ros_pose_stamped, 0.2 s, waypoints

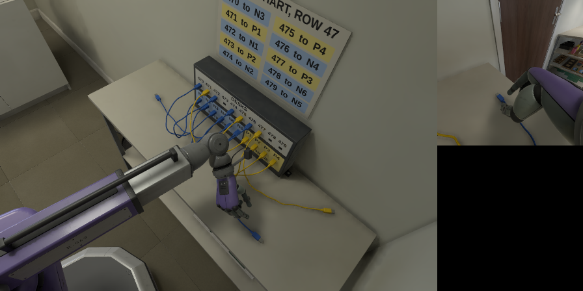R 683 -127 95, 45 -45 -78, -71 -70 -1, 8, tips 15 28 122, 15 67 122, 6 36 86, -8 32 78, -18 32 70. Base. Camera 419 -312 873, 33 46 -82, 85 -52 5
pose: {position: {x: 0.6827, y: -0.1267, z: 0.0953}, orientation: {x: 0.868, y: -0.366, z: 0.311, w: 0.125}}
gripper: {position: 0.0079}
thumb: {thumb_x: 0.0151, thumb_y: 0.0284, thumb_z: 0.1221}
index: {index_x: 0.0154, index_y: 0.0665, index_z: 0.1224}
middle: {middle_x: 0.0061, middle_y: 0.0360, middle_z: 0.0863}
ring: {ring_x: -0.0084, ring_y: 0.0318, ring_z: 0.0779}
little: {little_x: -0.0181, little_y: 0.0323, little_z: 0.0699}
base: {forward: 0.0000, left: 0.0000, turn_left: 0.000}

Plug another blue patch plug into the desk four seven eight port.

pose: {position: {x: 0.6518, y: -0.1677, z: 0.0700}, orientation: {x: 0.815, y: -0.469, z: 0.295, w: 0.167}}
gripper: {position: 0.0084}
thumb: {thumb_x: 0.0151, thumb_y: 0.0276, thumb_z: 0.1223}
index: {index_x: 0.0153, index_y: 0.0668, index_z: 0.1224}
middle: {middle_x: 0.0061, middle_y: 0.0366, middle_z: 0.0867}
ring: {ring_x: -0.0084, ring_y: 0.0317, ring_z: 0.0775}
little: {little_x: -0.0178, little_y: 0.0325, little_z: 0.0705}
